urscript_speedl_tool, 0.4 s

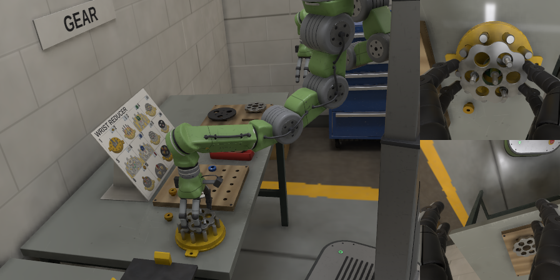R 365 616 1800, 0 100 0, -56 0 -83, 126, tips 18 -74 147, 18 74 147, -18 74 147, -18 -74 147. L -134 718 968, 1 100 0, -27 1 -96, 87, tips 19 52 147, 18 -51 147, -18 -51 147, -18 52 147. Base. Camera 761, -6 44 90, 99 14 0

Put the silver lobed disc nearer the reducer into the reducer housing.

speedl(in_tool([0.000, 0.000, 0.000, 0.00, 0.00, 0.00]), a=5) # right
rq_move(0) # right
set_thumb([0.000, 0.000, 0.000]) # right
set_index([0.000, 0.000, 0.000]) # right
set_middle([0.000, 0.000, 0.000]) # right
set_ring([0.000, 0.000, 0.000]) # right
speedl(in_tool([0.000, 0.001, 0.022, 0.00, 0.00, 0.00]), a=5) # left
rq_move(109) # left
set_thumb([0.000, 0.000, 0.000]) # left
set_index([0.000, 0.000, 0.000]) # left
set_middle([0.000, 0.000, 0.000]) # left
set_ring([0.000, 0.000, 0.000]) # left
set_base([0.000, 0.000, 0.000])
